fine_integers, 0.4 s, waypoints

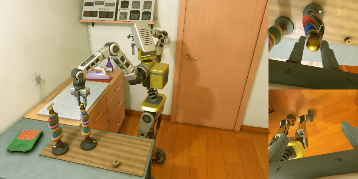R 273 -297 1256, 0 0 -100, 0 -100 0, 110. L 244 612 1187, 0 0 -100, -100 -7 0, 33. Base. Camera -535 1504 1894, 37 -80 -47, -91 -41 -2
27267,-29733,125587,-31413,25,-6,11000,24409,61210,118680,-22953,21411,65,3294,0,0,0

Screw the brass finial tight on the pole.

27259,-29735,125575,-31413,25,-6,11000,24318,61258,118578,-26632,16594,-70,3293,29,3,3
